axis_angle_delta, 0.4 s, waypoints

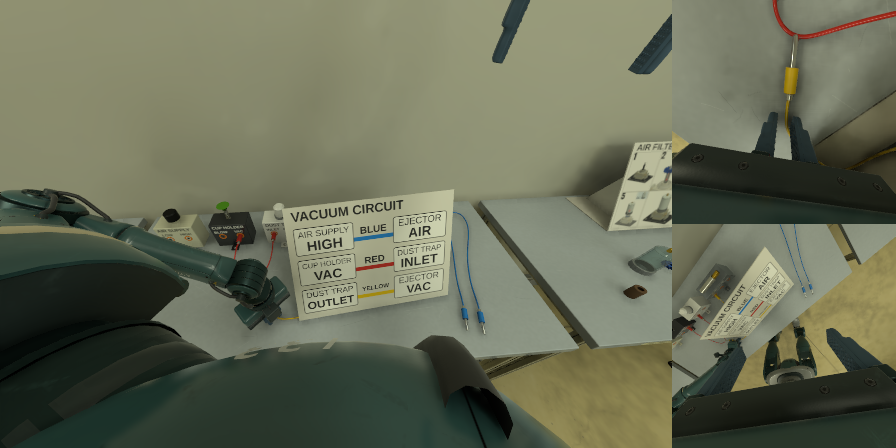R 451 -69 562, 0 0 -100, 0 -100 0, 110. L 253 278 15, 6 1 -100, 94 -35 6, 18. Base. Head 24 46. Camera 103 32 602, 64 28 -72, 40 -92 0

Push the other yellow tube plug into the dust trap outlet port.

right position: 0.0 0.0 0.0
left position: 0.2 0.3 1.1; rotation: 0.26 0.43 0.86 0.3; gripper: 3.0
base: 0.0 0.0 0.0
head: 0.0 -0.1
